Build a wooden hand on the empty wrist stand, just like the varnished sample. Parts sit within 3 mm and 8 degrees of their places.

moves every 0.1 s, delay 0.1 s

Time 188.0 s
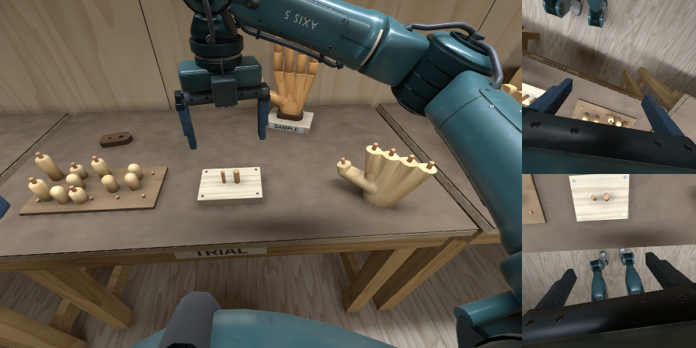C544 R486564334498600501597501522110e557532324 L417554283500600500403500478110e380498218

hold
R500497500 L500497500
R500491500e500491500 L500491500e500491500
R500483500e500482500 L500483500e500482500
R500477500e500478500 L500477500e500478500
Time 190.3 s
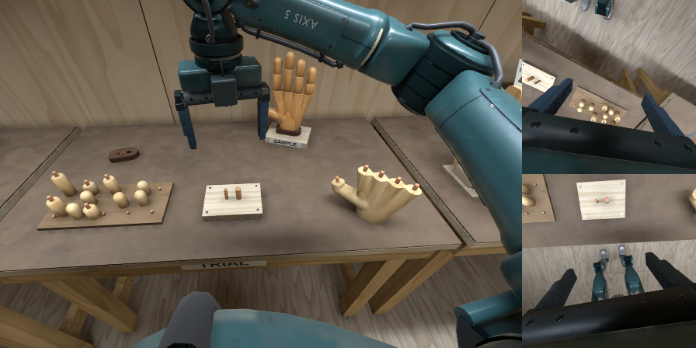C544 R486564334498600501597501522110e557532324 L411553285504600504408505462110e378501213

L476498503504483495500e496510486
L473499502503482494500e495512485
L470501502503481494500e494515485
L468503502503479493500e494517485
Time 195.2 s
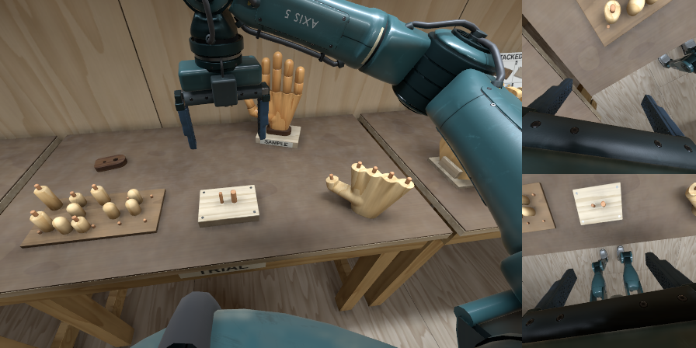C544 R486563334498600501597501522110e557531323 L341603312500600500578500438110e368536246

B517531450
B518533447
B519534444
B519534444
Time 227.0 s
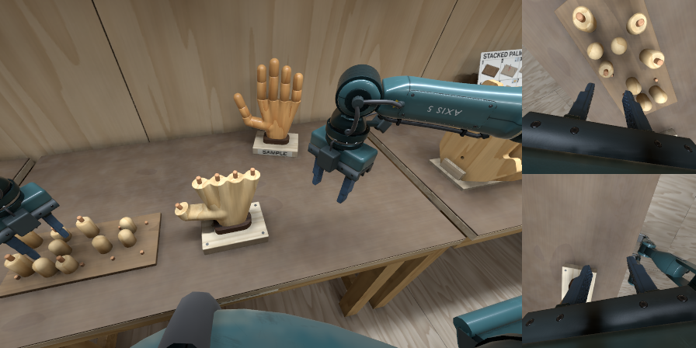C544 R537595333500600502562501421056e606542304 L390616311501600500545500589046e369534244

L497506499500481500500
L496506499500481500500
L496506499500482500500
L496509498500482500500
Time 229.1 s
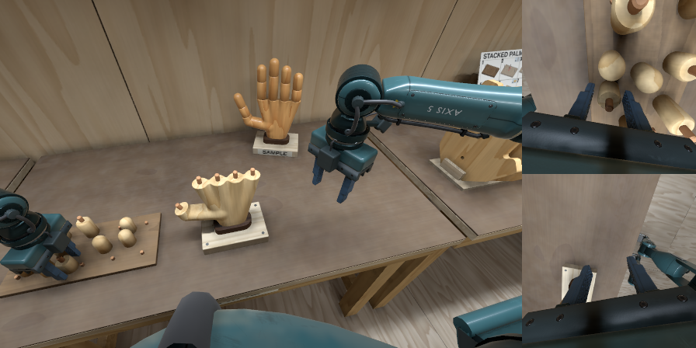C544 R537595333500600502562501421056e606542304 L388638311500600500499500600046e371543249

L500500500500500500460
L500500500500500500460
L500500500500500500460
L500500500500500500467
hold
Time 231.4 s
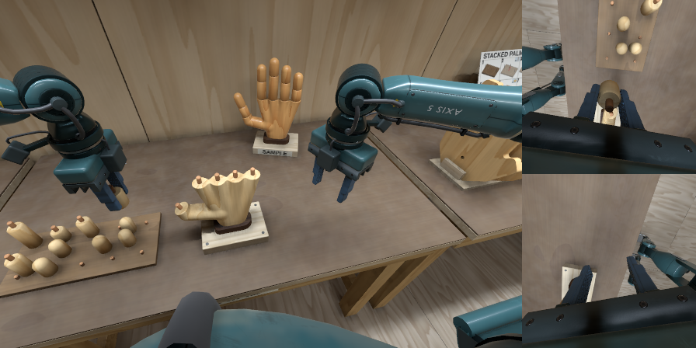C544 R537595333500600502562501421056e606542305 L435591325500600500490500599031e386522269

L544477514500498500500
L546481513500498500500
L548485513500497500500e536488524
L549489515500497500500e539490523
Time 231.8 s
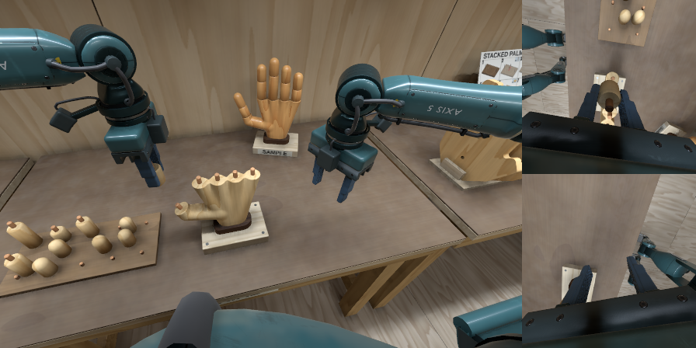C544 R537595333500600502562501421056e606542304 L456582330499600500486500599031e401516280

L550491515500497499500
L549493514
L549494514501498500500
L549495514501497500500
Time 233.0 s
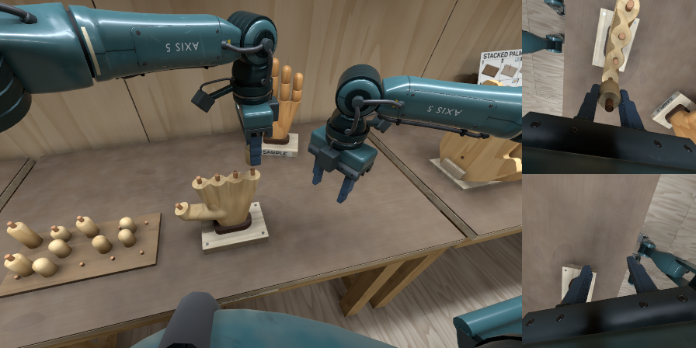C544 R537595333500600502562501421056e606542304 L497582342500600500479500598031e439520294

hold
L498505501
L497511502
L498512501
L500510500
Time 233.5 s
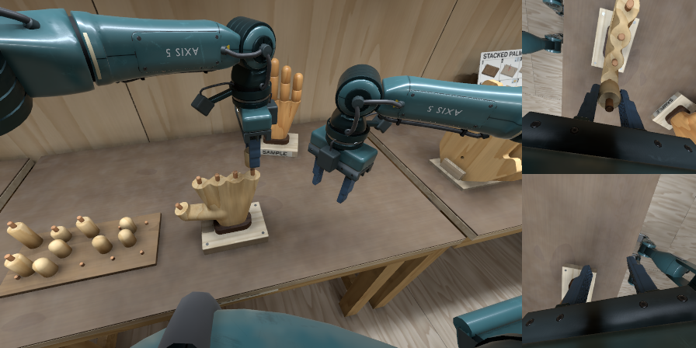C544 R537595333500600502562501421056e606542304 L496585343500600500479500598031e439521295

L500509500
L500510500
L500511500
L500511500
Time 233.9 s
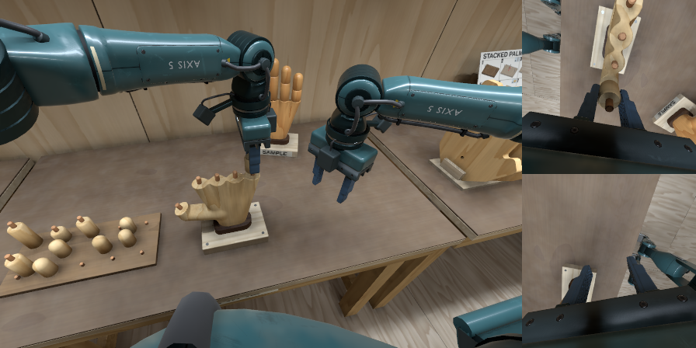C544 R537595333500600502562501421056e606542304 L496589343500600500479500598031e439523295

L500506500
hold
hold
L500501500500500500515
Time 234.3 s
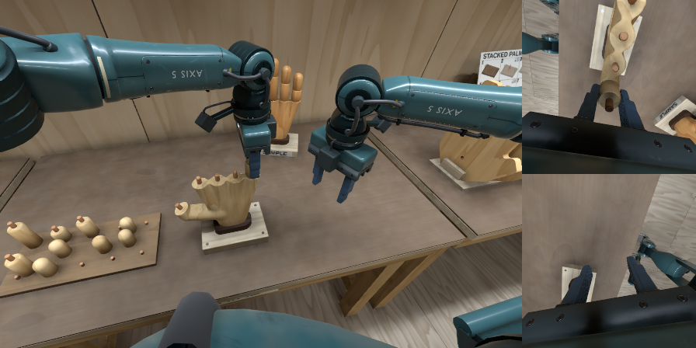C544 R537595333500600502562501421056e606542304 L497591343500600500479500598031e439524295

hold
hold
hold
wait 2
L500491499
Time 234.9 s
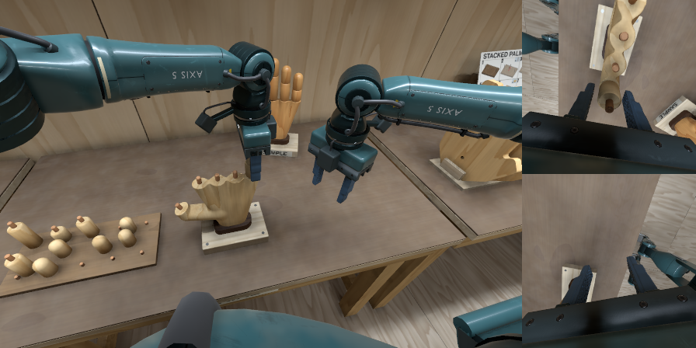C544 R537595333500600502562501421056e606542304 L497592343500600500479500598046e439524295

L499482499
L494476499
L486476499
L474485499
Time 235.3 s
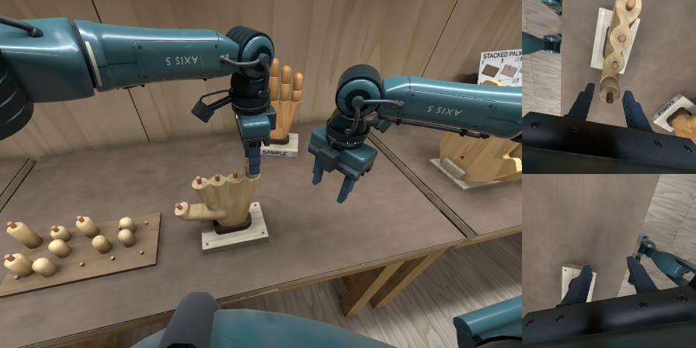C544 R537595333500600502562501421056e606542304 L495583342500600501479499598046e436519294

L461497498
L453503496
L449504495
L447505496
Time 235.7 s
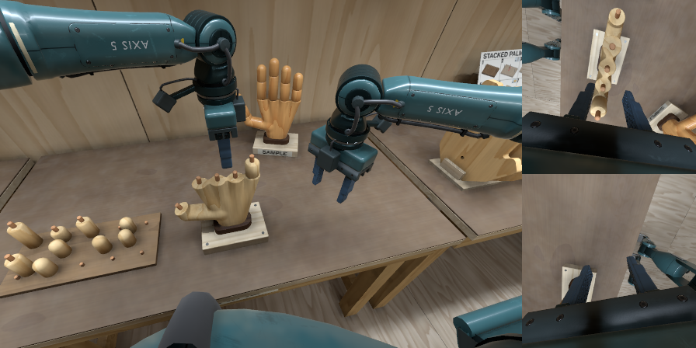C544 R537595333500600502562501421056e606542304 L477582341500600501479499598046e419518290

L447507496
L449509496
L449511497
L450513497
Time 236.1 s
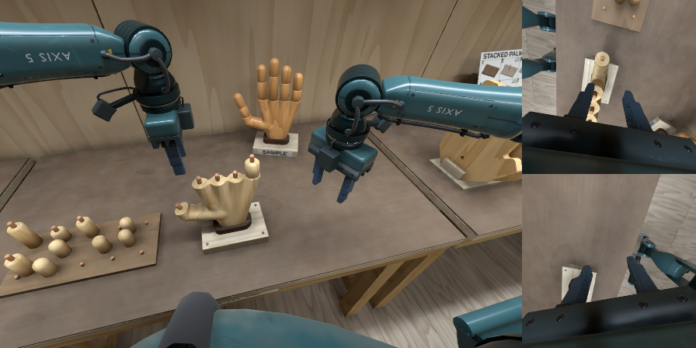C544 R537595333500600502562501421056e606542304 L454585340500600501479499598046e402520282

L450514496
L450517496
L451520496
L453522497e480511484
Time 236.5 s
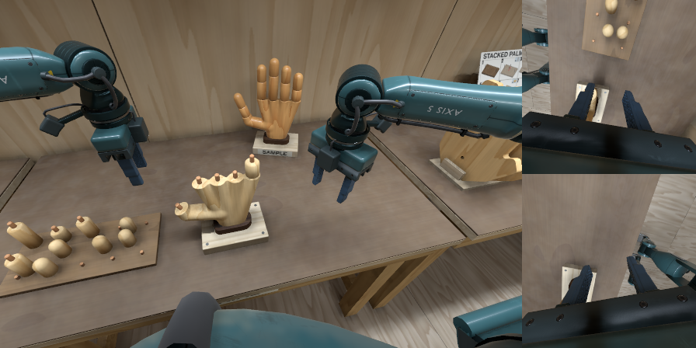C544 R537595333500600502562501421056e606542304 L431592338500600500479500598046e390525274

L454523497e483510485
L455524496e485512487
L455525496
L454525497
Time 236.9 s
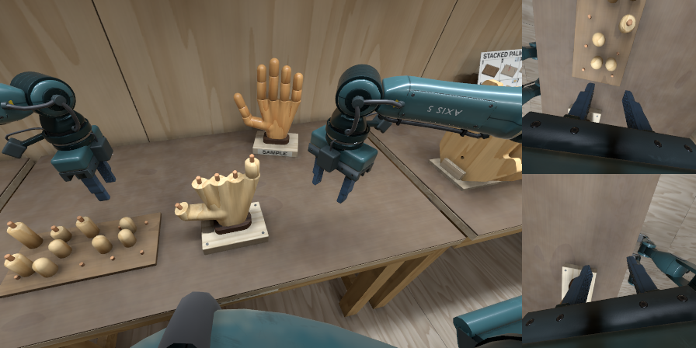C544 R537595333500600502562501421056e606542304 L411603337500600500479500598046e383530268

L454526497
L461525498
L468524498
L481520499
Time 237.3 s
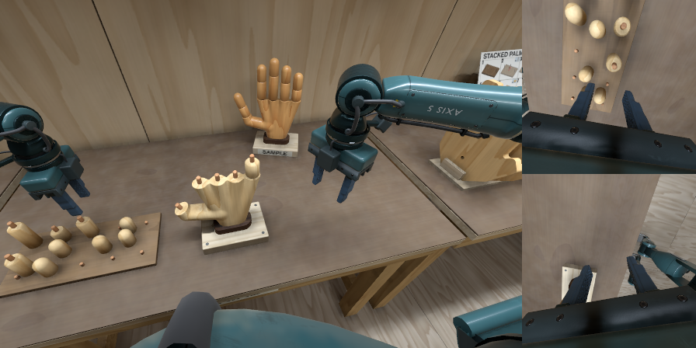C544 R537595333500600502562501421056e606542304 L392614335500600500479500598046e379537264

L493517499
L499510500
hold
hold
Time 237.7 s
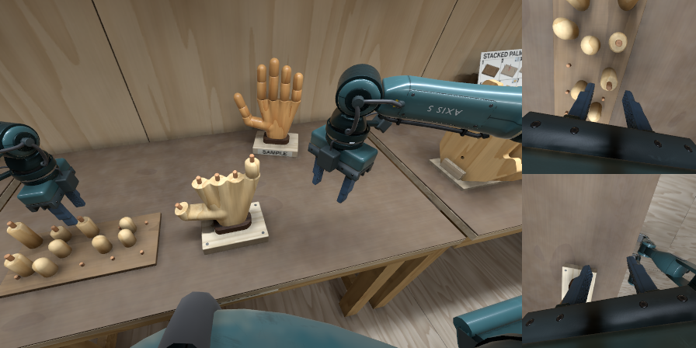C544 R537595333500600502562501421056e606542304 L389620335500600500479500598046e379539265

L500508500
L500517499
L500523499
L500525500
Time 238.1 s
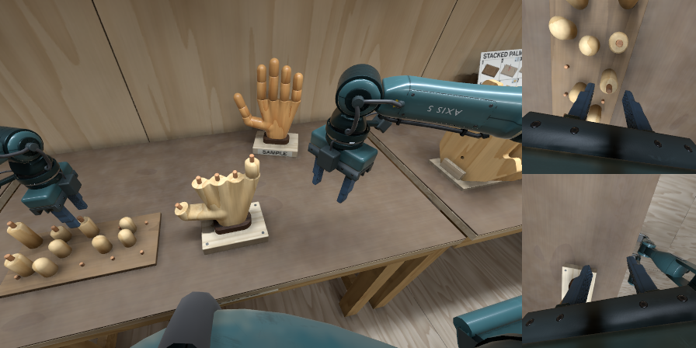C544 R537595333500600502562501421056e606542304 L389625335500600500479500598046e380542266

L500523500
L500518500
L500510501
L500503500
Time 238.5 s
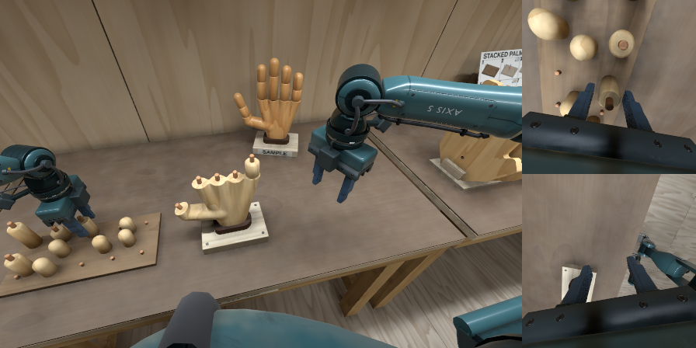C544 R537595333500600502562501421056e606542304 L389634335500600500479500598046e381546267

hold
L499500500500500500460
L500500500500500500460
L500500500500500500461
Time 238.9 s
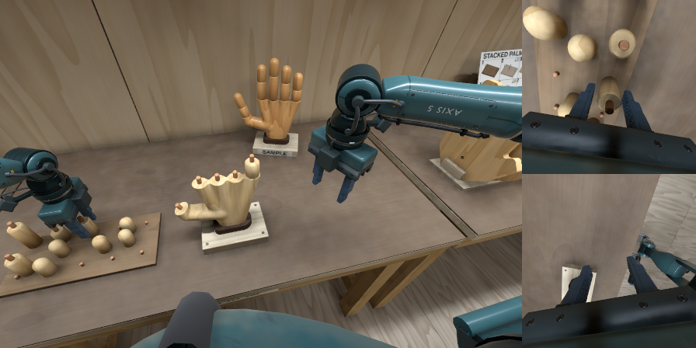C544 R537595333500600502562501421056e606542304 L389634335500600500479500598035e381546267

L500500500
hold
hold
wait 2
L501492500
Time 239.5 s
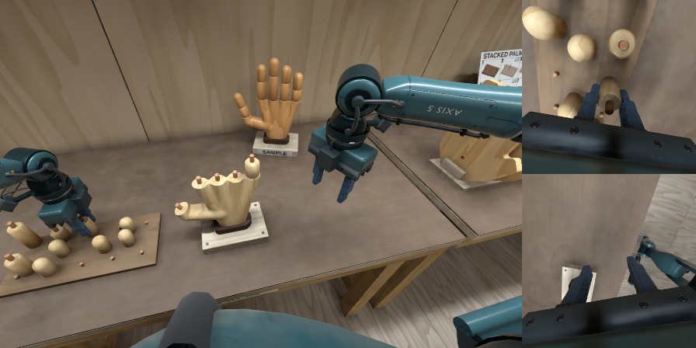C544 R537595333500600502562501421056e606542304 L389634335500600500479500598031e381546267

L503482500
Re499500500 L512474500e499483499
L523470501
L531466502
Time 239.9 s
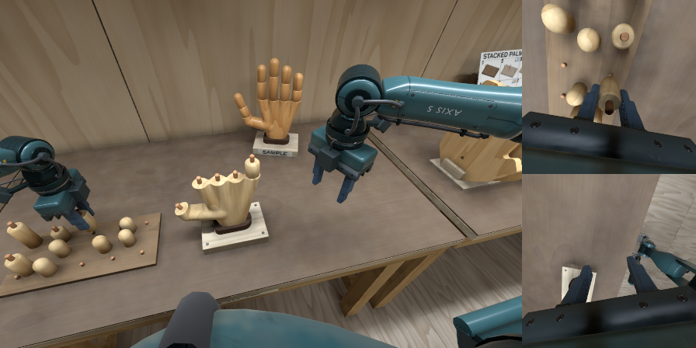C544 R537595333500600502562501421056e606542304 L394624335500600501479499598031e380540266

L535463503
L536462503
L536463503
L536463503
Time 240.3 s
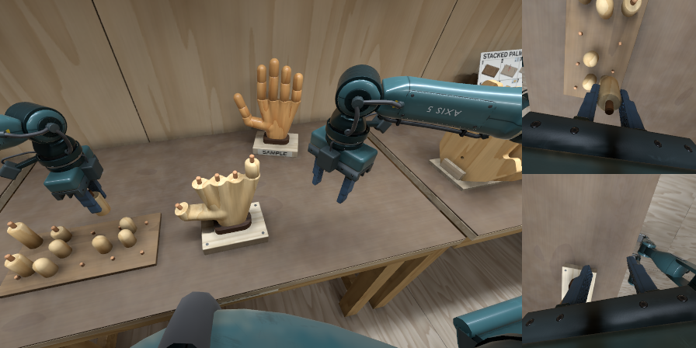C544 R537595333500600502562501421056e606542304 L408610336500600501479499598031e382534268

L535464503
L536464503
L537465502
L540468502e519480512
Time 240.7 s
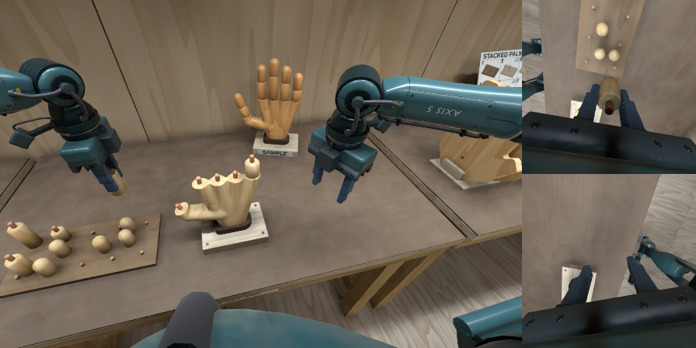C544 R537595333500600502562501421056e606542304 L426592337500600500479500598031e389524273

L542471502
L544475502
L547478503
L548483503
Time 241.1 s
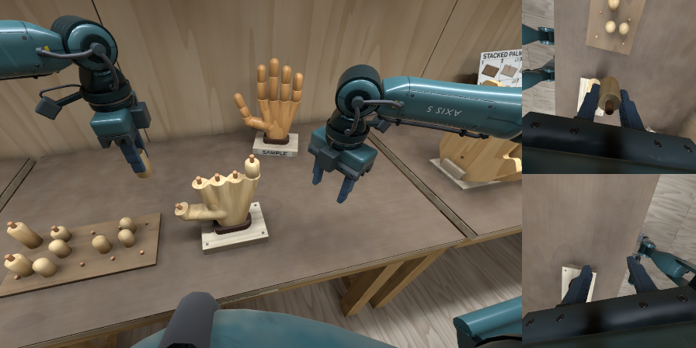C544 R537595333500600502562501421056e606542304 L446580338500600500479500598031e399517279

L549488503
L551491503
L551493504
L550494504
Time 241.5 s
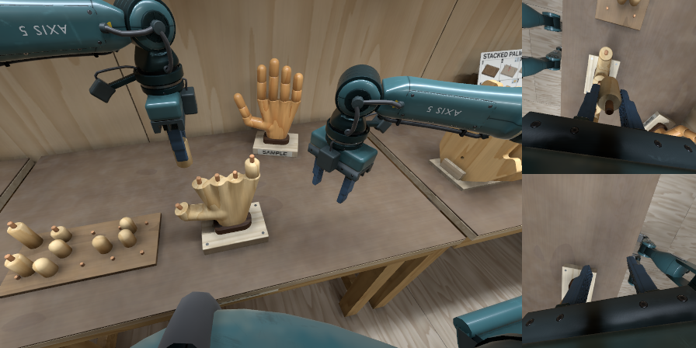C544 R537595333500600502562501421056e606542304 L468575340500600500479500598031e415514287

L548495503
L540498503
L530503502
L516509501
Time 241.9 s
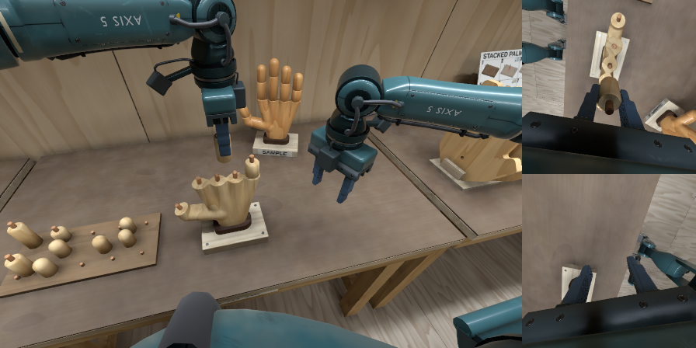C544 R537595333500600502562501421056e606542304 L486575341500600500479500598031e429515291

L506512500
L501509500
hold
hold
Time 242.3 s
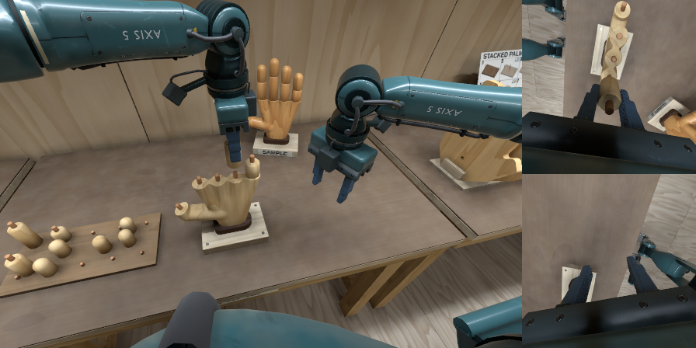C544 R537595333500600502562501421056e606542304 L487578341500600500479500598031e430516292

hold
L499505500
L499511499
L499512499
L500510500
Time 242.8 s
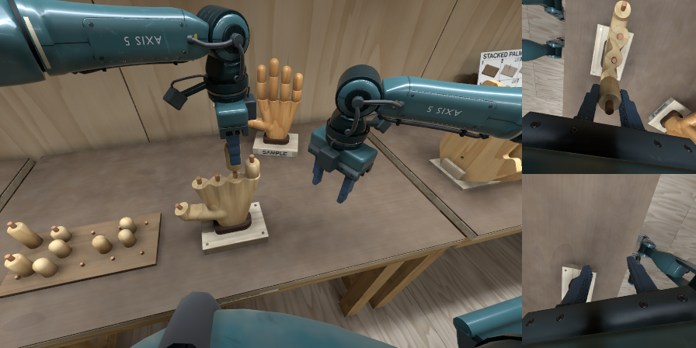C544 R537595333500600502562501421056e606542304 L487581340500600500479500598031e429518292

L500510500
L500510500
L500511500
L500510500
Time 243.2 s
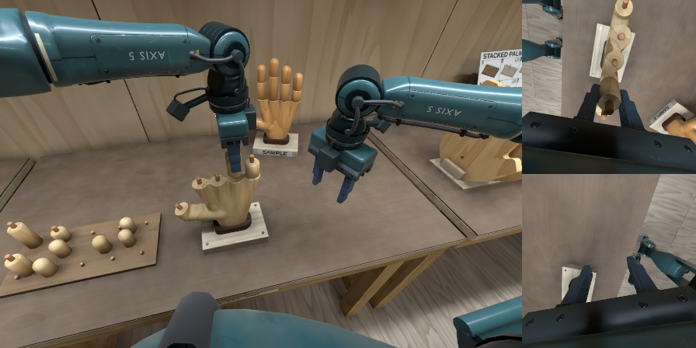C544 R537595333500600502562501421056e606542304 L487586341500600500479500598031e429520293

L500507500
hold
hold
hold
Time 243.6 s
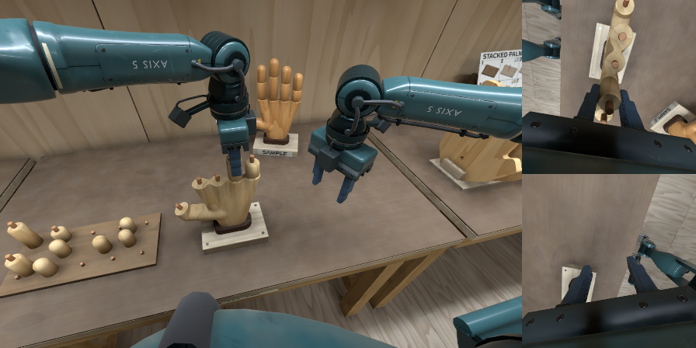C544 R537595333500600502562501421056e606542305 L487588341500600500479500598031e429521293

L500502500500500500514
hold
L500502500
hold
hold
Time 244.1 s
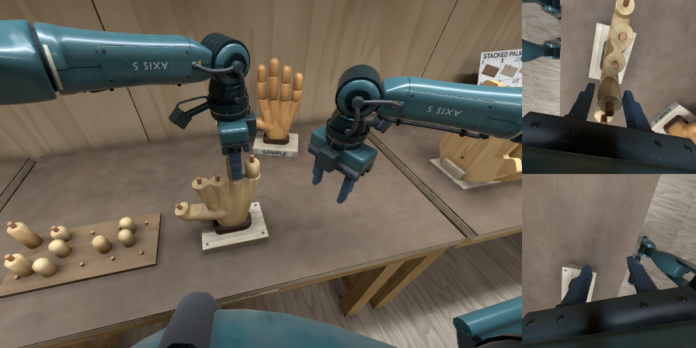C544 R537595333500600502562501421056e606542304 L487588340500600500479500598045e429521293

hold
L500491500
L500481500
L497473500
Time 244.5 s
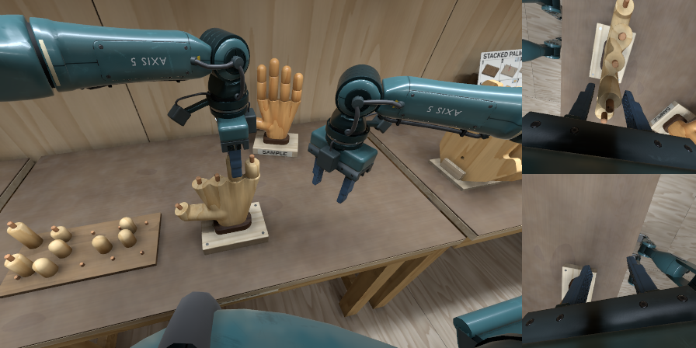C544 R537595333500600502562501421056e606542304 L487584340500600500479500598045e429519293

L492471499
L480481497
L468495496
L457506496
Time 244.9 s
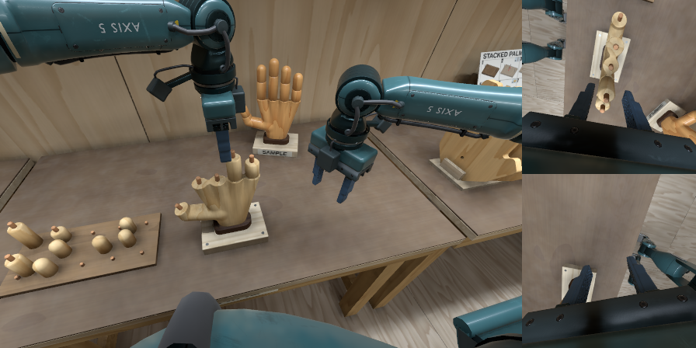C544 R537595333500600502562501421056e606542304 L479576339500600501479499598045e422515290

L451512495
L449515495
L449515495e465505483
L449514495e467505481
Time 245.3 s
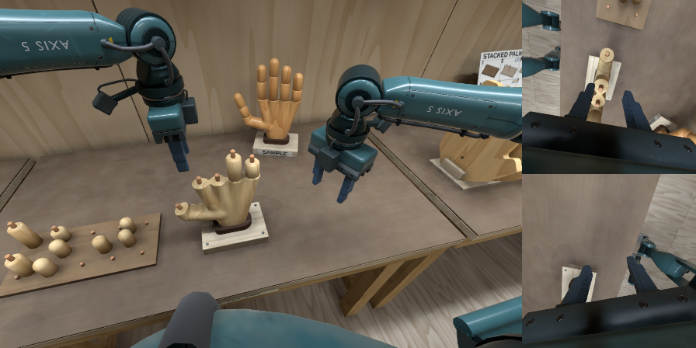C544 R537595333500600502562501421056e606542304 L456582337500600500479500598045e405517283

L450513495e469507481
L449514495
L448514495
L448514495
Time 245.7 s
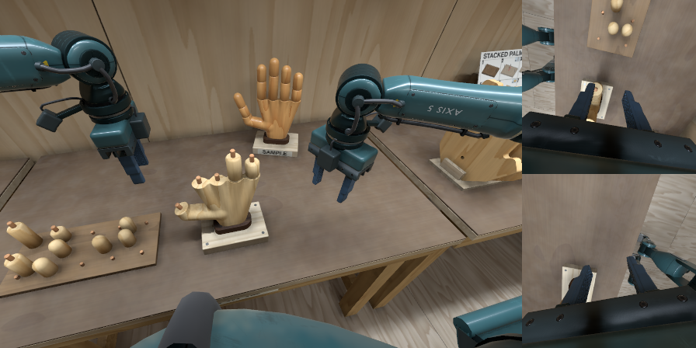C544 R537595333500600502562501421056e606542304 L434588335500600500479500598045e391521274

L449515495
L449514495
L448514495
L448514495
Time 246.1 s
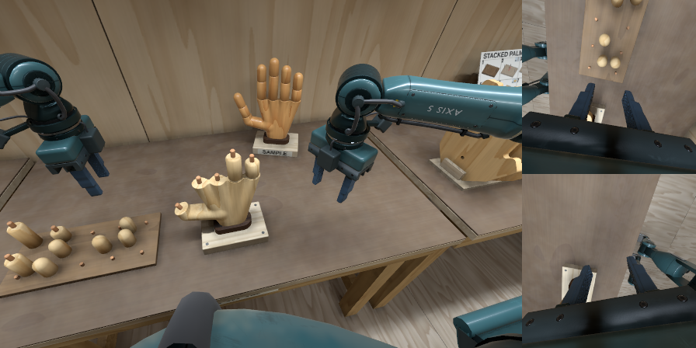C544 R537595333500600502562501421056e606542304 L411594333500600500479500598045e381526265

L448515494
L449515495e489509486
L450515495e492507490
L449514495
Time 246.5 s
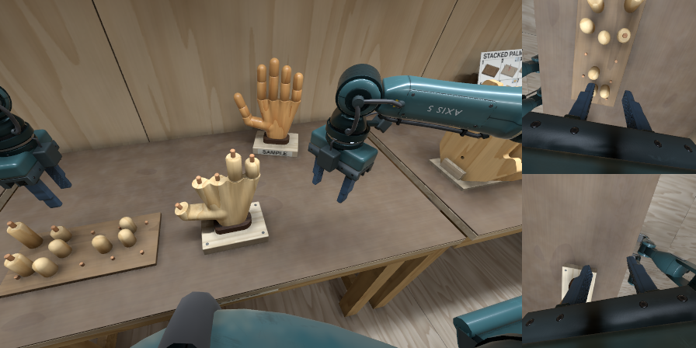C544 R537595333500600502562501421056e606542304 L388601331500600500479500598045e376530258

L448513495
L448514494
L450514494
L457514495
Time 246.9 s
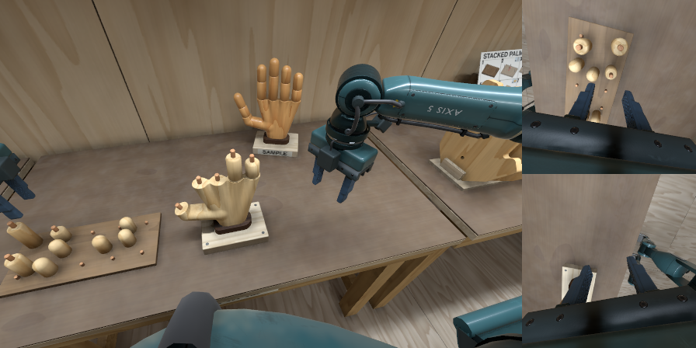C544 R537595333500600502562501421056e606542304 L365607329501600500479500598045e374535256

L468515497
L482516499
L493515500
L498509500
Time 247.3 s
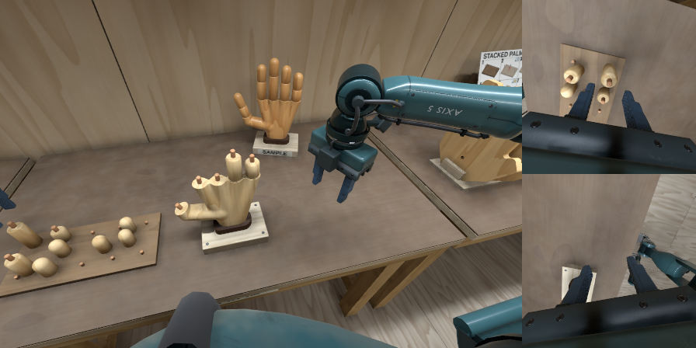C544 R537595333500600502562501421056e606542304 L356614328500600500479500598045e375540257

L500503500
hold
hold
L499509499
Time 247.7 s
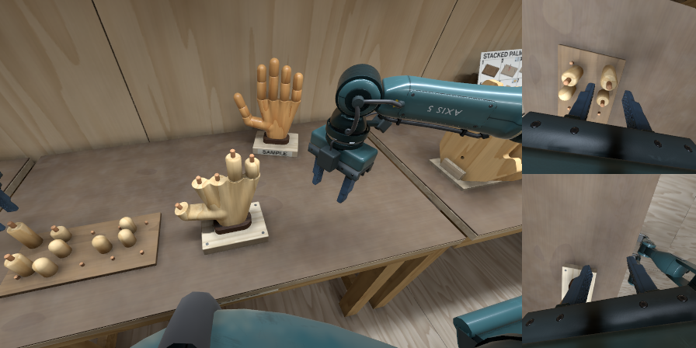C544 R537595333500600502562501421056e606542304 L356615328500600500479500598045e375540257

L499518499
L499524500
L500527500
L501525500
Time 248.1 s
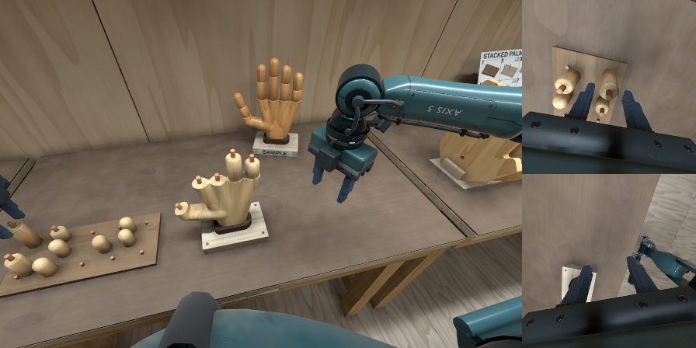C544 R537595333500600502562501421056e606542304 L355625327500600500479500598045e376545259

L500519500
L500511500
hold
hold
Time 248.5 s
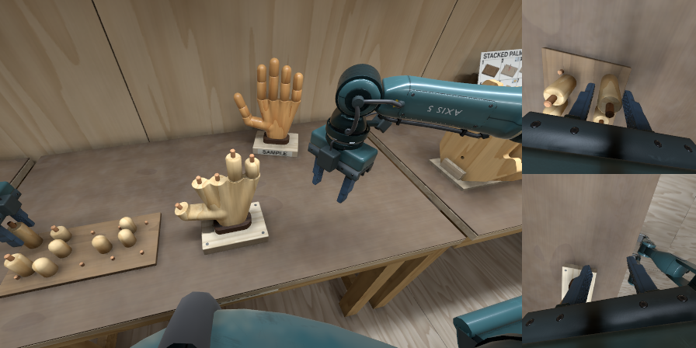C544 R537595333500600502562501421056e606542304 L355630327500600500479500598045e376548260

L500499500499500500460
L500500500499500500460
L500500500500500500460
hold
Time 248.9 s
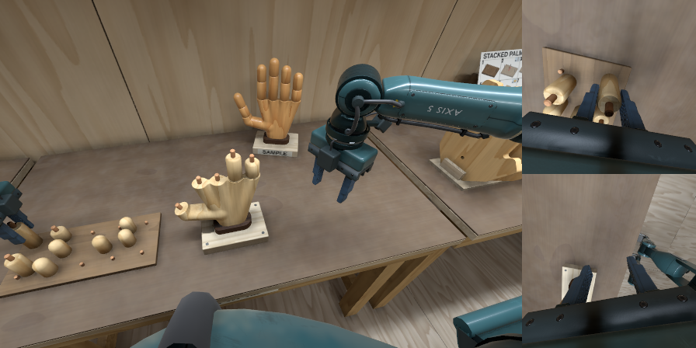C544 R537595333500600502562501421056e606542304 L355630327500600500479500598031e377548261

hold
hold
L500490500
L501480500
Re500500501 L507471500e496481493
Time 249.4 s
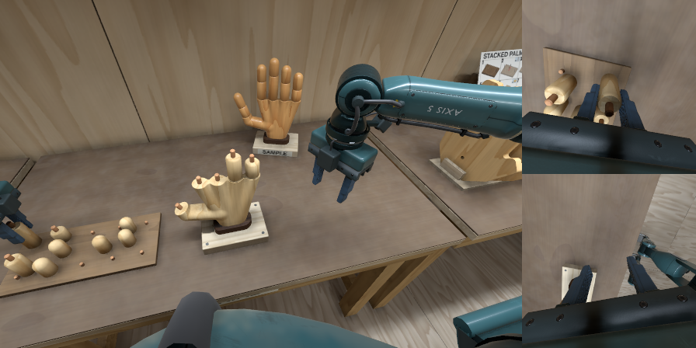C544 R537595333500600502562501421056e606542304 L355627327500600500479500598031e376545259

L516466501
L530468503
L543475504
L548479504
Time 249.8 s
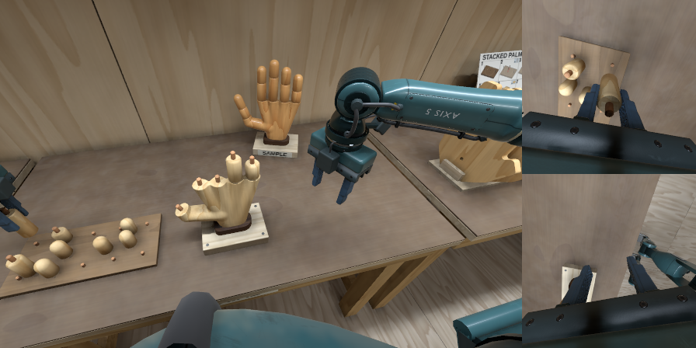C544 R537596333500600502562501421056e606543304 L365615328500600500479500598031e374538256

L549481504
L550481505
L552480505e508486510
L552479506e510484511
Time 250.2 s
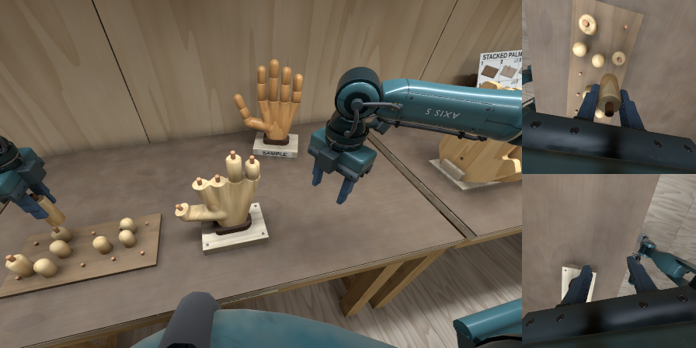C544 R537596333500600502562501421056e606544304 L387606330500600500479500598031e376532258

L551479506e512486514
L550479505e513487515
L551480504e515487517
L551480505
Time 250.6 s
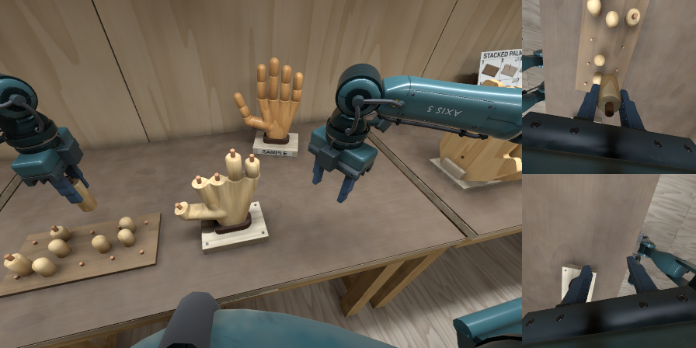C544 R537595333500600502562501421056e606543304 L410595332500600500479500598031e382525265

L551481505
L551481505
L551480505
L551479506
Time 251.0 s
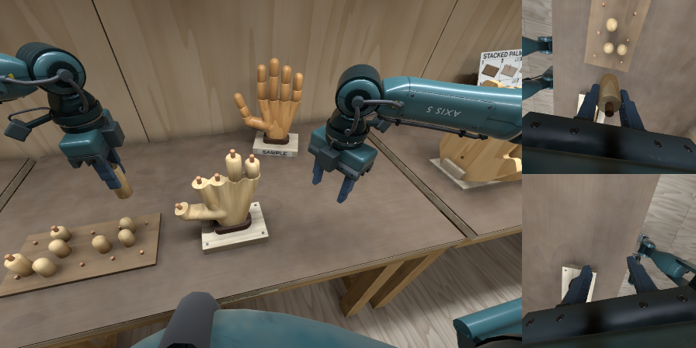C544 R537595333500600502562501421056e606543304 L433587334500600500479500598031e392520274

L551480506
L551480505
L549479505
L550479505e537486515
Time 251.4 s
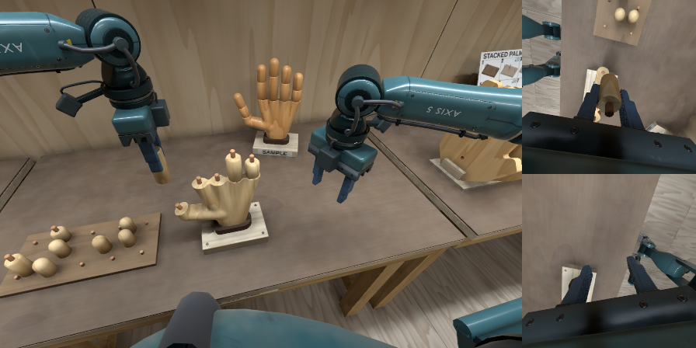C544 R537595333500600502562501421056e606543304 L456578336500600500479500598031e406515283

L548481505
L540487504
L530494503
L516504502
